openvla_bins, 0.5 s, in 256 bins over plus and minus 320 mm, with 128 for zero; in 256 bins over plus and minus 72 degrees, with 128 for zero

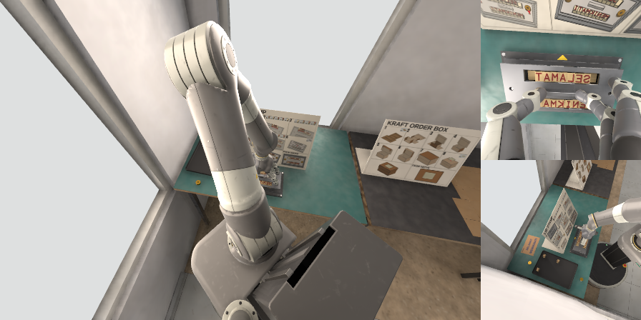R 93 73 889, 2 53 85, 98 16 -12, 54, tips 0 -39 176, 30 95 176, 0 38 178, -30 95 177. Base. Head -42 54. Camera 828, 0 -59 -81

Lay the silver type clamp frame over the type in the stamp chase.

128 132 133 128 128 128 65 128 128 128 128 128 128 128 128 128 128 128 128 128 128 128 128 128
